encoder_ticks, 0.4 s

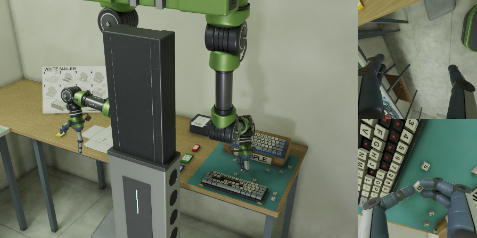R joints -4 -1 75 -19 -107 -30, 377 -232 844, 3 2 -100, 83 55 4, 9, tips 0 -13 128, 12 13 131, -12 12 131. L joints 91 -14 112 -13 -115 -18, 47 524 976, -4 36 -93, -27 -90 -33, 126, tips 0 75 145, 12 -74 147, -12 -74 147. Torso joints 833. Base. Camera -1126 -686 1933, 78 42 -47, 47 -88 0
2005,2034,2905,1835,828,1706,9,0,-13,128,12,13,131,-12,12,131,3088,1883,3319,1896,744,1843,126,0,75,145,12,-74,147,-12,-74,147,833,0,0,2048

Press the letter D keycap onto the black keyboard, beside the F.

2010,1966,2981,2058,796,2058,0,0,-11,127,12,10,130,-12,10,129,3088,1883,3319,1896,744,1843,126,0,75,145,12,-74,147,-12,-74,147,833,0,0,2048
